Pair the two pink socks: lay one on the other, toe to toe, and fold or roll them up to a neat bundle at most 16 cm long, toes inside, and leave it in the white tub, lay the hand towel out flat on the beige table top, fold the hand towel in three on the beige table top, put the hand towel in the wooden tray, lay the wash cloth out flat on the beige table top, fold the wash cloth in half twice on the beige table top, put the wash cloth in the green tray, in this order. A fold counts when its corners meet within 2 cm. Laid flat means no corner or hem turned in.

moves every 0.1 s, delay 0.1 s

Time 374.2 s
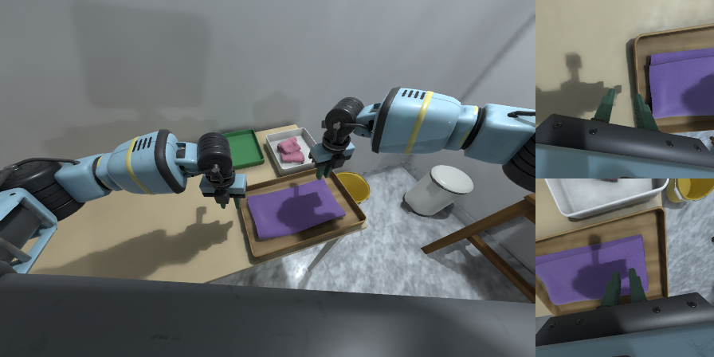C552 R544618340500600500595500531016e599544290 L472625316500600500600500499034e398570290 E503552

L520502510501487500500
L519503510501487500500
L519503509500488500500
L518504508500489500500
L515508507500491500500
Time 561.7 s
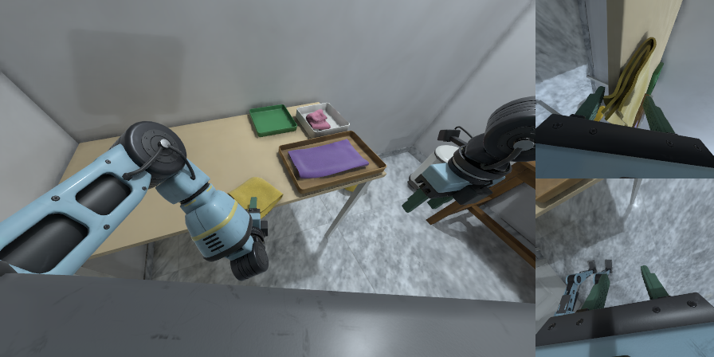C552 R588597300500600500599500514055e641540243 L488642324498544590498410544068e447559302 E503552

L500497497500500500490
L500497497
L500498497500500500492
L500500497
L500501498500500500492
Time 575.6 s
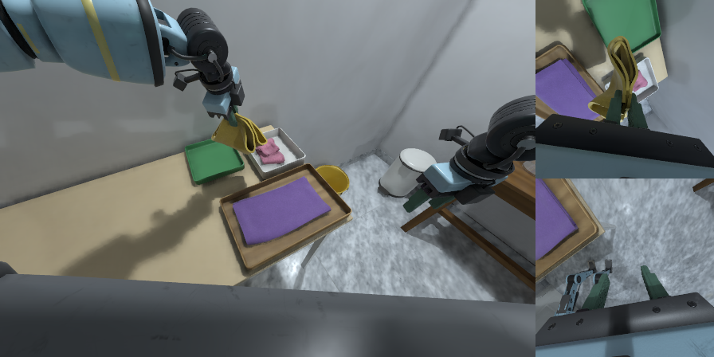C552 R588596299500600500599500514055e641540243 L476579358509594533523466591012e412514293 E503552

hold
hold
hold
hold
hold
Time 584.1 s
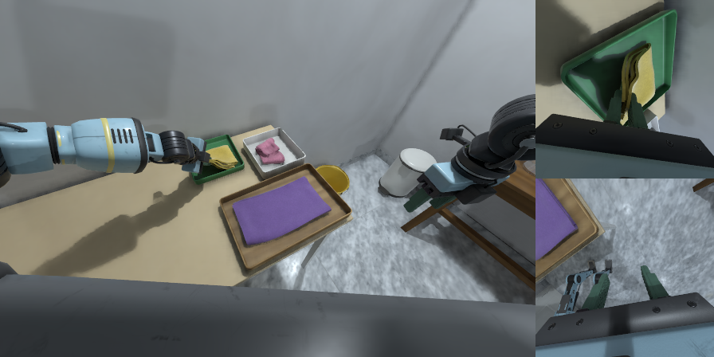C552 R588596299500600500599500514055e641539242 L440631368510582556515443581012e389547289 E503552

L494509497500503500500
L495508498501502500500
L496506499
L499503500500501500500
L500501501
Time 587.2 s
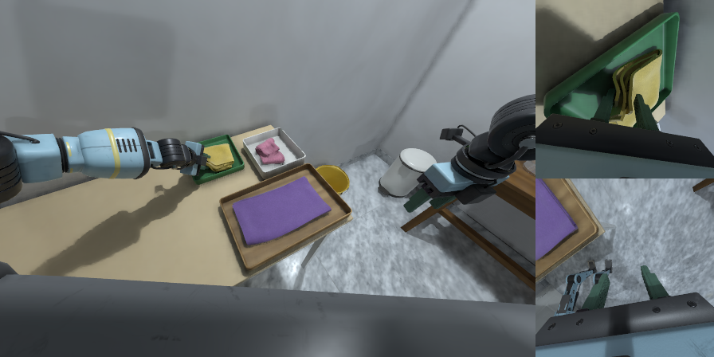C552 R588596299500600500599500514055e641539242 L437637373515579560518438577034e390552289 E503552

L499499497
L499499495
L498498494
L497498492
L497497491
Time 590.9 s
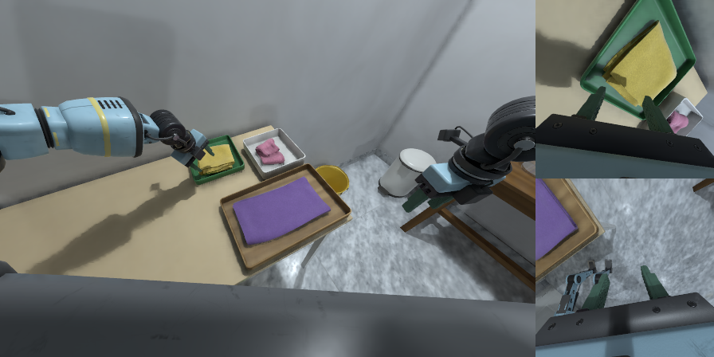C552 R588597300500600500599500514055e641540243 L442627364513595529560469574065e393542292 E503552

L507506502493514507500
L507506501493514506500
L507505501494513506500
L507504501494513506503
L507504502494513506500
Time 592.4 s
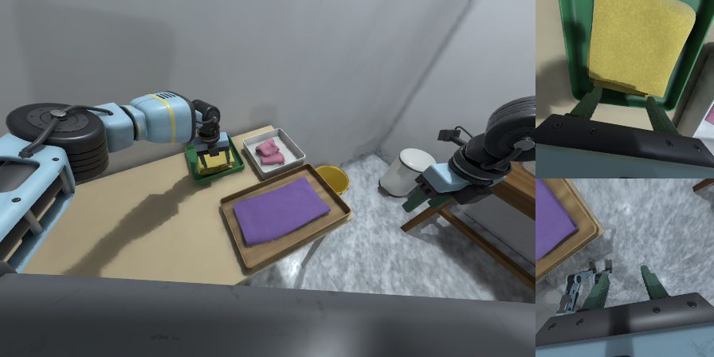C552 R588597300500600500599500514055e641540243 L449633366496600499594504533076e419551302 E503552

hold
hold
L500501500
L500502500500501500500
L500502500500503500500
L500502499500503500500
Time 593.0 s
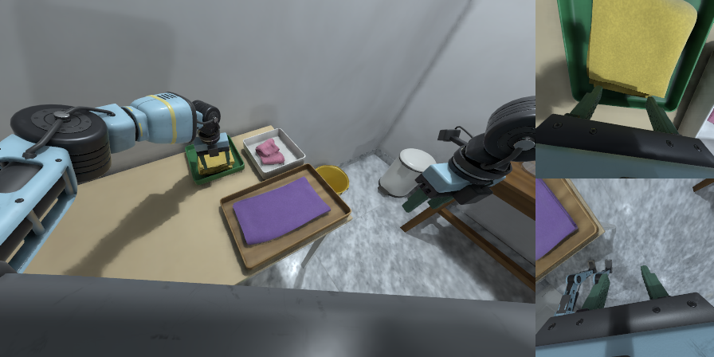C552 R588597300500600500599500514055e641540243 L449634366496600498595505531076e420552302 E503552

L500504499500503501500
L500506499500504501500
L500507499
L500508500500502500500
L500509501
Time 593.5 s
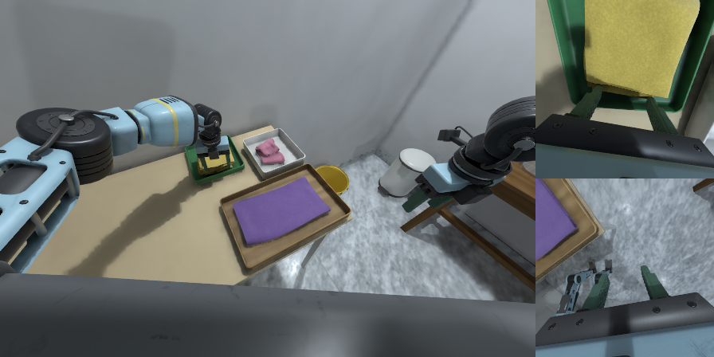C552 R588597300500600500599500514055e641540243 L449637365495600499596505526076e420554302 E503552

L500509500
L500509500
L501508500
L501507500
L501507500
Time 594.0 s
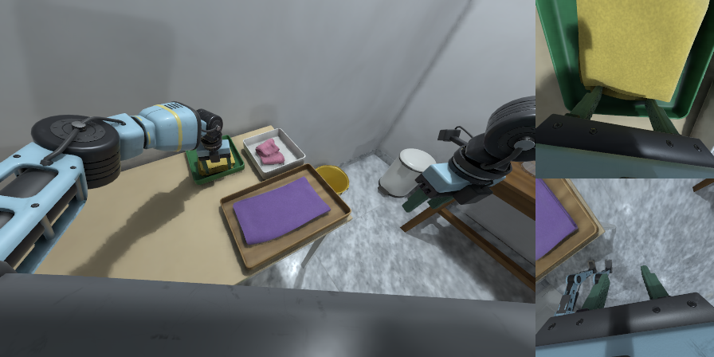C552 R588597300500600500599500514055e641540243 L449640366495600499597505525076e422556302 E503552

hold
hold
L500502499
L500497499
L500493499
L500491499
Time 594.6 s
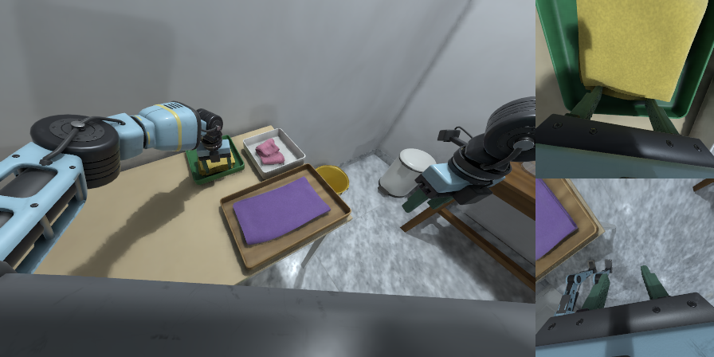C552 R588597300500600500599500514055e641540243 L450639365495600499597505525076e421555302 E503552

L501494498500499500500
L502498497500498501500
hold
hold
hold
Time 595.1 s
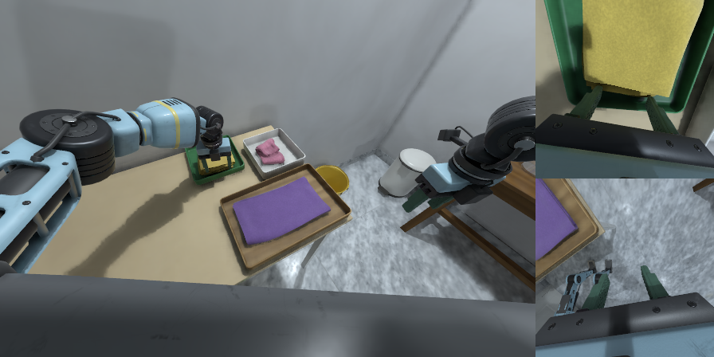C552 R588597300500600500599500514055e641540243 L450637365494600499596506527076e420554302 E503552

L500502499
L500504498
L500507498
L500508499
L500507500
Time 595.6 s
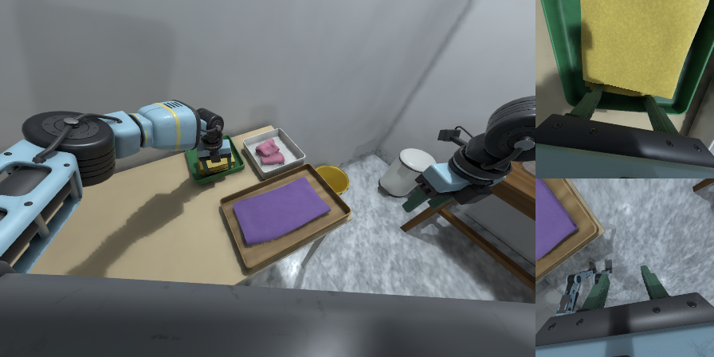C552 R588597300500600500599500514055e641540243 L450640364494600499596506527076e420555302 E503552

L500504500
L501503500
hold
L501502499
L500502499
hold
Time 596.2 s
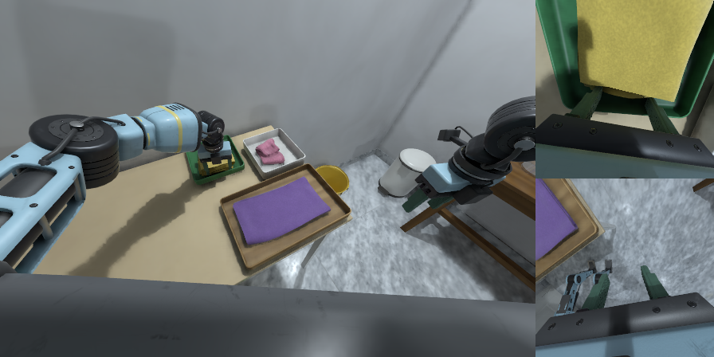C552 R588597300500600500599500514055e641540243 L450641364494600499596506527076e421556302 E503552

hold
L499502499499500499504
L498503499499500499507
hold
L498502499500500500505
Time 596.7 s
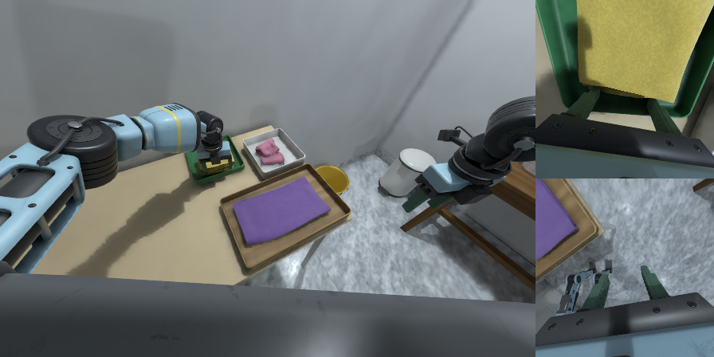C552 R588597300500600500599500514055e641540243 L450641364495600498596505527083e420556302 E503552

L497502499
L497502499500500500504
L496502499
L497502498
hold
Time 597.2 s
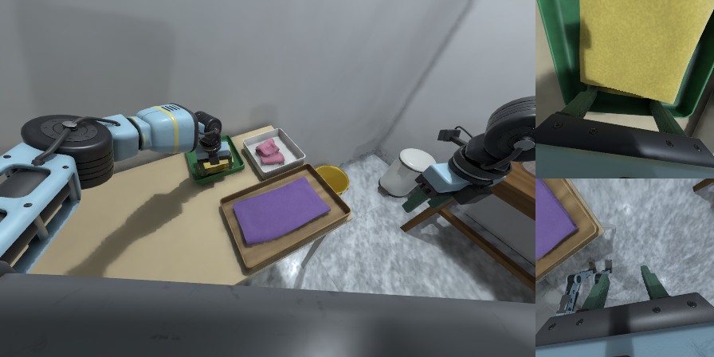C552 R588597300500600500599500514055e641540243 L449641363496600499596505527092e418556301 E503552

L498502499
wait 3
L499499500
L498496500
L499491500e498491501
L499487500
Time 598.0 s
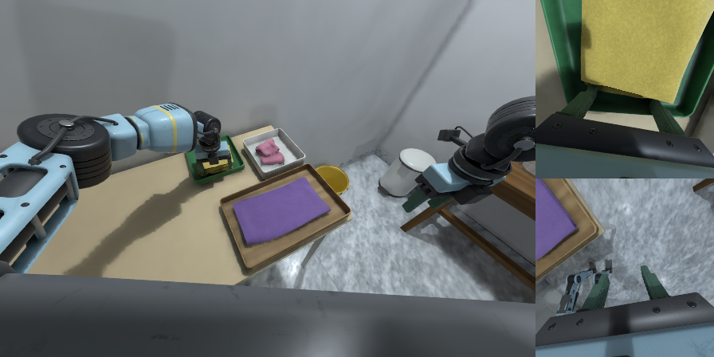C552 R588597300500600500599500514055e641540243 L448640363495600499596505527092e418554301 E503552

L499486501500499500500
L499488502500497499500
L498490504500495499500
L497490507500493499500
L498491510501492499500
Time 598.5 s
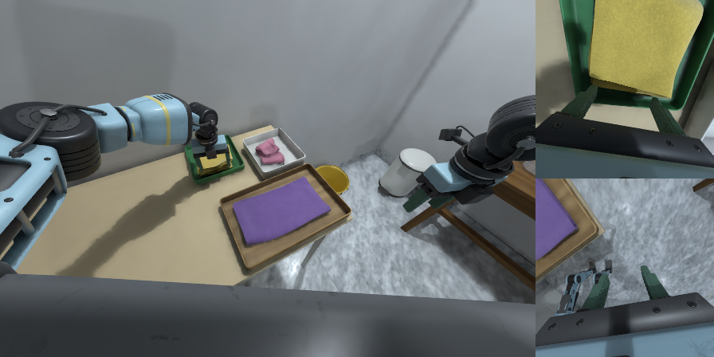C552 R588596299500600500599500514055e641540243 L448633364496600499594504533092e417550301 E503552

L498494510501491498497
L497497510501490498500
L496499509501491498500
L497499508500494499500
L497500506500496499500
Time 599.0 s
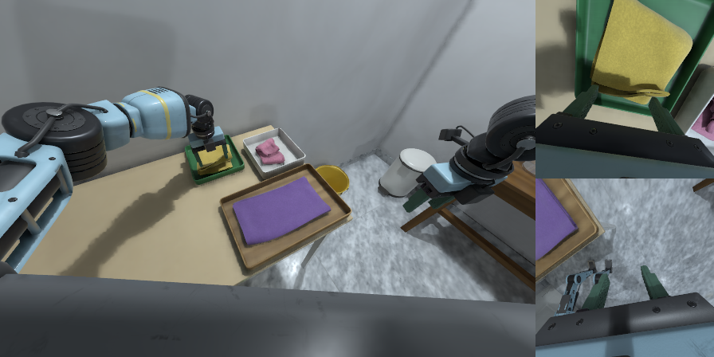C552 R588596299500600500599500514055e641540243 L446630370500600500588500548089e419551302 E503552

hold
hold
hold
hold
L501500499
L501500498500500501500
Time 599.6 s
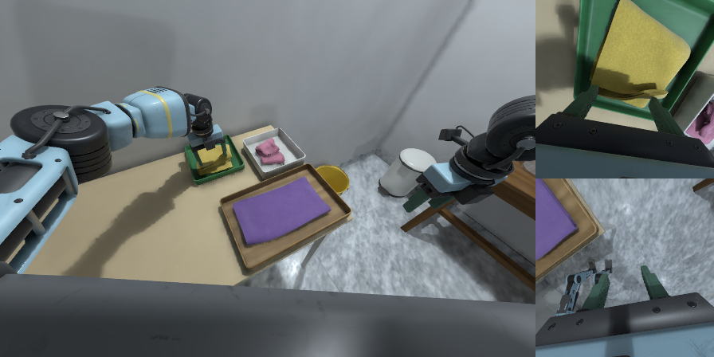C552 R588596299500600500599500514055e641540243 L445630371501600500587500550089e420552302 E503552

L501500497500501501500
L502501496499502501500
L503501495499503501500
L504501494499503501500
L504501492500503501500
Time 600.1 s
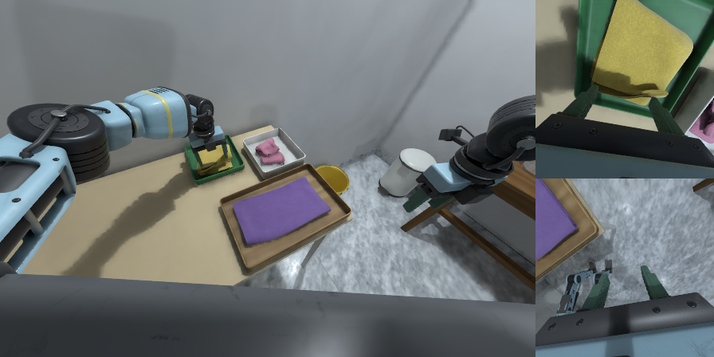C552 R588596299500600500599500514055e641540243 L446631369499600499588501547089e419551302 E503552

L504501491
L504499490500502500500
L505498490500502499500
L505498491
L505499492500501499500
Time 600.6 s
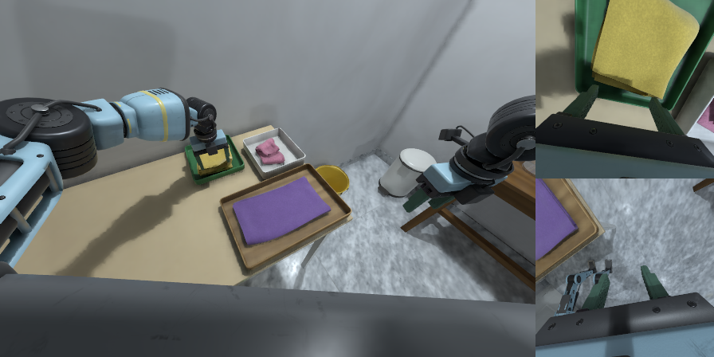C552 R588596299500600500599500514055e641540243 L449630364498600499590502544089e415548301 E503552

L504498493500501499500
L502498494500501499500
L501499496
L501500497
hold
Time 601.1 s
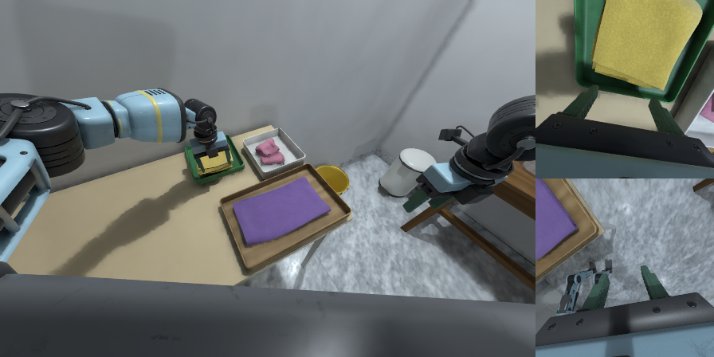C552 R588596299500600500599500514055e641540243 L451630360500600500591500542089e412547300 E503552

hold
hold
L500499499
L499497499
L497494498
L495492497
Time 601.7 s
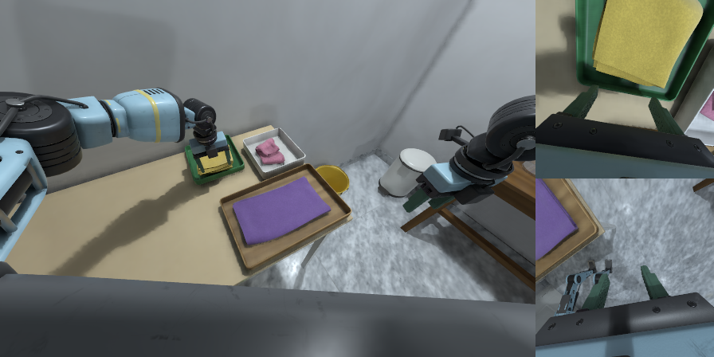C552 R588596299500600500599500514055e641540243 L450629360500600499591500542089e411546300 E503552

L492491497e491490497
L490492498
L488494499
L487495501
L487497502
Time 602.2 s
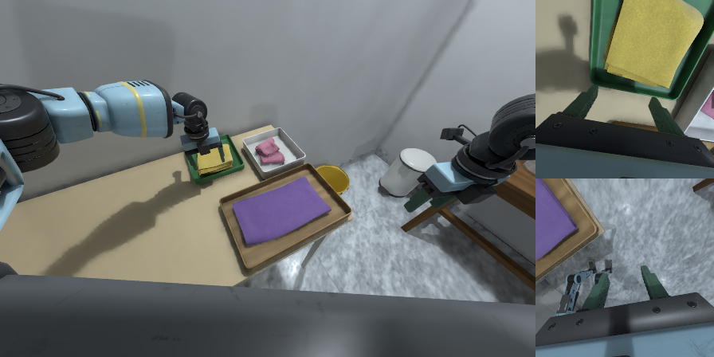C552 R588595299500600500599500514055e641539242 L445624358500600500591500542089e406542298 E503552

L488498504
L492499504
L495500502
hold
hold
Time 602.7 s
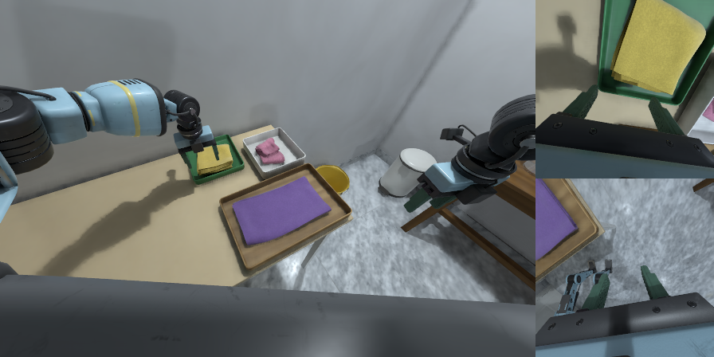C552 R588595299500600500599500514055e641539242 L440623360500600499591500542089e405542297 E503552

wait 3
L500501500501499500500
L499502500501497499500
L499501500501495499496
L499501500501494500500
L499501501501492500500
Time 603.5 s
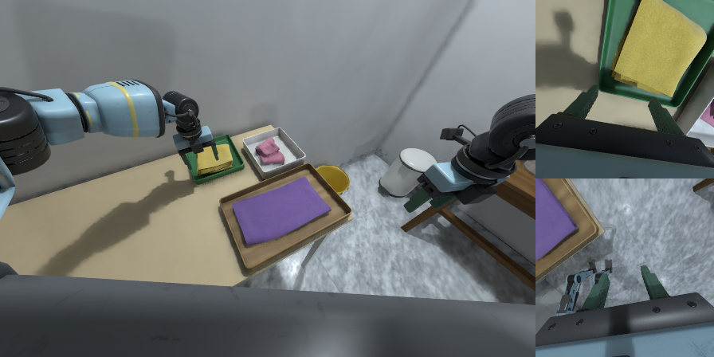C552 R588595299500600500599500514055e641539242 L440624360501600501588499547085e404542297 E503552

L499502502501491499500
L499502502502490499495
L499502502502488499500
L499502503502487499497
L499503503502486499500
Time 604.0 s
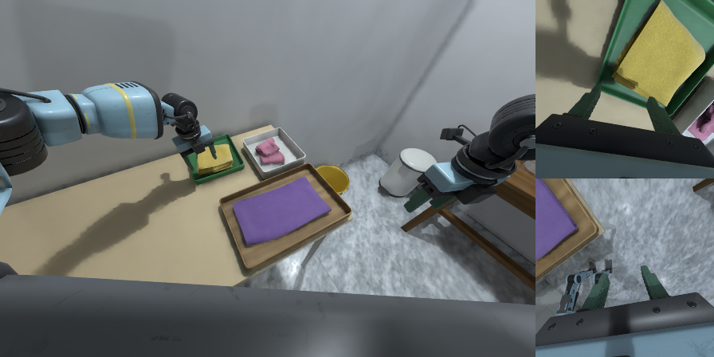C552 R588595299500600500599500514055e641539242 L440625361502600504577496563077e403542296 E503552

L498503502502486499496
L498503502502485499500e501497500
L498503503502484499496
L499502504503483499500
L498504502503483499496
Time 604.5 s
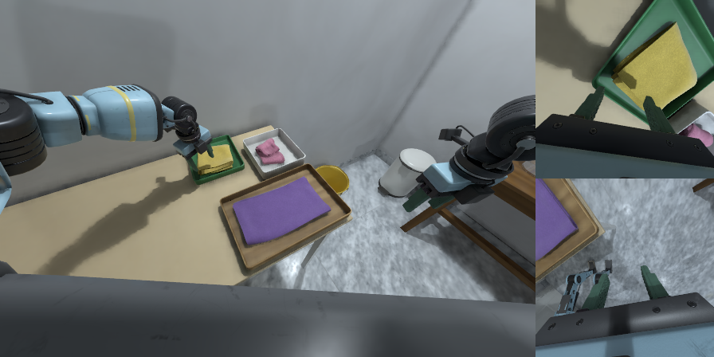C552 R588596300500600500599500514055e641540243 L439627363502600508556492583069e403542296 E503552

L497502503503483499500
L497503503502482499497
L497503504502482499500
L497503504503483499496
L497503503503484499500
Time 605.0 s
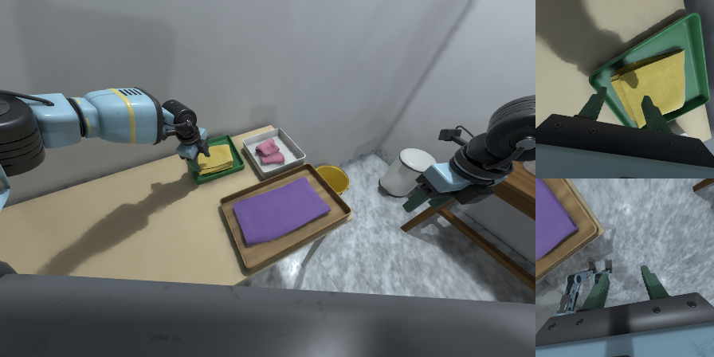C552 R588596299500600500599500514055e641540243 L437629364500599513525487596058e402542296 E503552

L497502502503484499497
L498502503503484499500
L498502503502485499500
L498503503502486499500
L498503503502487499495
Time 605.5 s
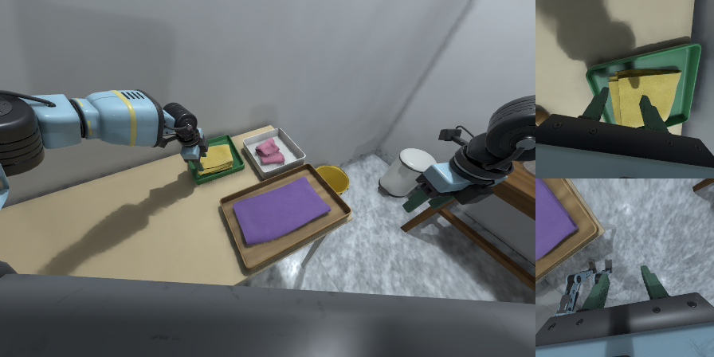C552 R588596299500600500599500514055e641540243 L436630366497598518495482598055e403542296 E503552

L499502502502488499500e499505500
L499502502502489500500e497508499
L498502502501491500500
L499501501501492499500
L500499502501493499500
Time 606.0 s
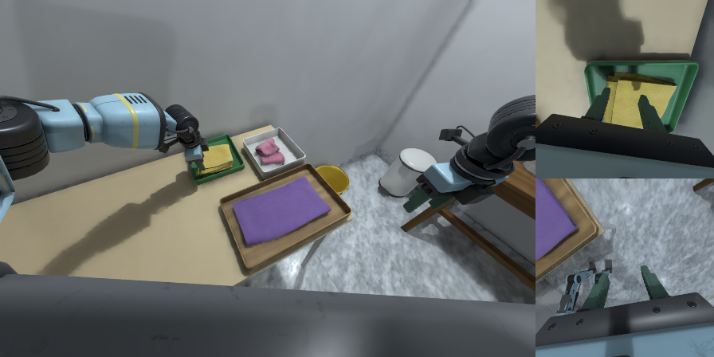C552 R588596299500600500599500514055e641540242 L435631367494598520473479594050e402544296 E503552

L499500501501495500496
L499500501501497500500
L499500501500498500500
hold
hold
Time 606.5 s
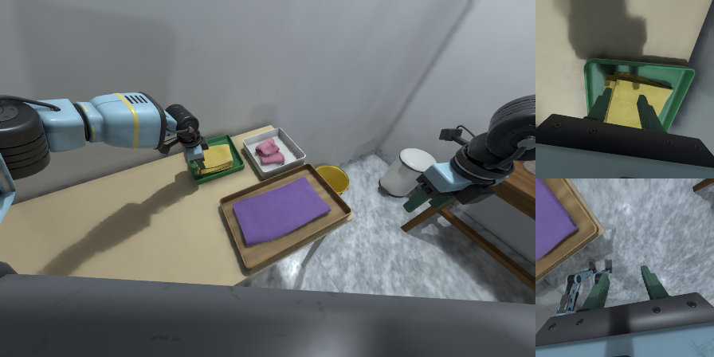C552 R588596299500600500599500514055e641540242 L434631367493598520467478592046e403544296 E503552

hold
L500501500
L500502500
L501504499
L501505499
L500507499501500500500
L499508499
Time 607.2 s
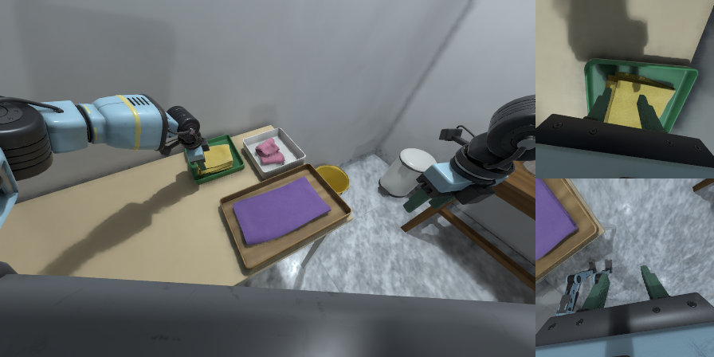C552 R588596299500600500599500514055e641540242 L435632367493598520468479592046e403545297 E503552

L499509499
L500509500
L501509500
L501509499
L500508499
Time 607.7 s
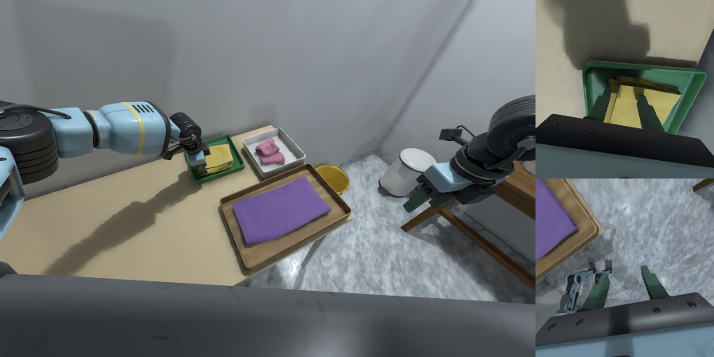C552 R588596299500600500599500514055e641540242 L435638367493597521468478592046e404548297 E503552

L500506499
hold
L499503500
hold
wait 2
L500503499501500501495
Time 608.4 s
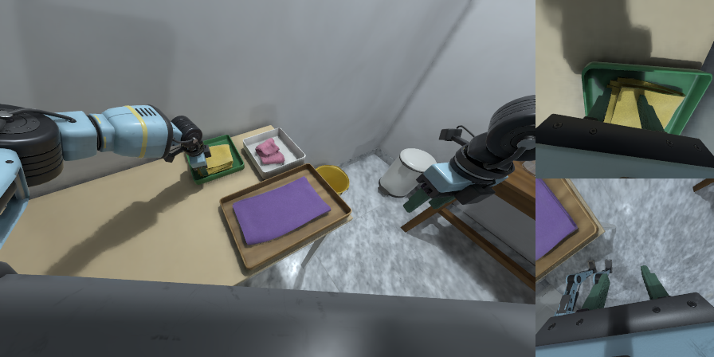C552 R588596299500600500599500514055e641540243 L435639367493597521468478592046e404549297 E503552

L500503498501500501490
L500503498502500501500
L500502497503500501497
L500502497503500501500
L500502498502500501500
